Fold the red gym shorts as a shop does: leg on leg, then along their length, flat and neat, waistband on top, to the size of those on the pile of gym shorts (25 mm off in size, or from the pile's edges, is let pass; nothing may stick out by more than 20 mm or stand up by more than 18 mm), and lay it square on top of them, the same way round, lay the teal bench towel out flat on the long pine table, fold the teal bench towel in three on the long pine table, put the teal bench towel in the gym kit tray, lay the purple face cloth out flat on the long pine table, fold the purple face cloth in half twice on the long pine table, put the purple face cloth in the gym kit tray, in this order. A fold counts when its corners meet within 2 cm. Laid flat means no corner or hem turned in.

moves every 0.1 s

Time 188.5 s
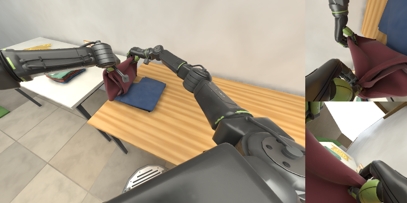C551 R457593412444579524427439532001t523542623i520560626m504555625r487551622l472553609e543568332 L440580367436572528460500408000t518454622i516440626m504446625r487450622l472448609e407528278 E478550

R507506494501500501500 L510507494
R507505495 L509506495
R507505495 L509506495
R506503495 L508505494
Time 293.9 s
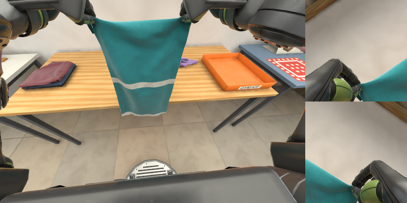C552 R517521335478568570488427567000t514546621i518560626m504556625r488550622l472553609e603532297 L459521330508568573500573431000t516455622i517442626m504447624r487450621l472448609e391546290 E495552

R499536500494500498500 L500536501494500500500e492518495
R499537501494500499500 L500537501494500500500
R500538502493500499500 L500539502494500500500
R500538503493500499500 L500538502493500500500
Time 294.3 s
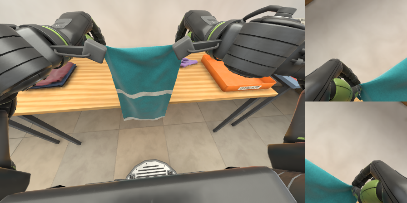C552 R517539336480575563487434574000t514546621i518560626m504556625r488550622l472553609e604540297 L459539330508575566500566425000t516455622i517442626m504447624r487450621l472448609e388556288 E495552

R500538503493500499500 L499538503493500500500
R500538503494500499500 L499537503494500500500
R499537504494500498500 L499537504493500500500
R499535505493500498500e502515500 L500535505493500500500
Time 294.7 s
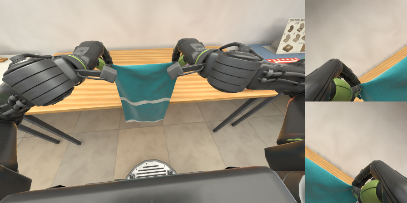C552 R517556337481581556486442580000t514546621i518560626m504556625r488550622l472553609e605548298 L459556332509581558500558419000t516455622i517442626m504447624r487450621l472448609e386565284 E495552

R500534507493500499500e502513498 L499534507493500500500e495515491
R500533510493500499500e503513499 L499533510493500500500
R499531513494500499500 L498531513494500500500
R499531515494500499500 L498531516494500500500
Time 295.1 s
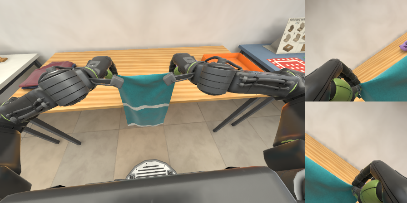C552 R517570342483586547485450585000t514546621i518560626m504556625r488550622l472553609e606553298 L459570336509586550500550413000t516455622i517442626m504447624r487450621l472448609e384571281 E495552

R498530517494500499500 L498530518493500500500
R499528519494500499500 L498528519494500500500
R499526520494500499500 L498526519494500500500
R499524520494500499500 L498524519495500500500
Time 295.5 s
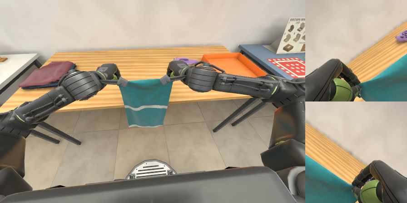C552 R516583350484591539484459590000t514546621i518560626m504556625r488550622l472553609e604559298 L458583344509591541500541409000t516455622i517442626m504447624r487450621l472448609e385577279 E495552

R499522520495500499500e495504504 L498523520495500500500
R499520519496500500500 L498521519495500500500
R499518519496500500500 L498519518496500500500e504502503
R499517517496501499500 L498516517496500500500
